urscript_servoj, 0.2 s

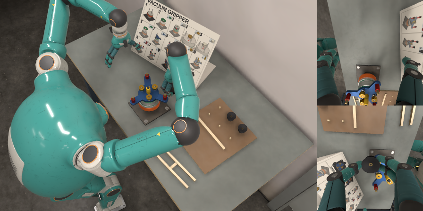R joints 133 55 -84 95 -64 92 59, 477 -76 203, 0 0 -100, -98 -17 0, 32, tips 0 -25 145, 12 23 147, -12 24 147. L joints 126 85 -81 125 -65 91 72, 384 218 164, -1 0 -100, 100 9 -1, 126, tips 0 84 140, 12 -83 141, -12 -83 141. Torso joints 416. Base. Camera 63 -672 1284, 25 44 -86, 87 -50 0
servoj([2.3276, 0.9588, -1.4642, 1.6572, -1.1215, 1.6134, 1.0251]) # right
rq_move(191) # right
set_thumb([0.000, -0.025, 0.145]) # right
set_index([0.012, 0.023, 0.147]) # right
set_middle([-0.012, 0.024, 0.147]) # right
servoj([2.2069, 1.4885, -1.4138, 2.1865, -1.1323, 1.5833, 1.2626]) # left
rq_move(0) # left
set_thumb([0.000, 0.084, 0.140]) # left
set_index([0.012, -0.083, 0.141]) # left
set_middle([-0.012, -0.083, 0.141]) # left
set_torso([0.416])
set_base([0.000, 0.000, 0.0000])

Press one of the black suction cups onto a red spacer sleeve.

servoj([2.3368, 0.9555, -1.4535, 1.7158, -1.1069, 1.5990, 1.0878]) # right
rq_move(221) # right
set_thumb([0.000, -0.019, 0.144]) # right
set_index([0.012, 0.018, 0.146]) # right
set_middle([-0.012, 0.020, 0.146]) # right
set_thumb([0.000, 0.084, 0.141]) # left
set_index([0.012, -0.082, 0.142]) # left
set_middle([-0.012, -0.083, 0.142]) # left
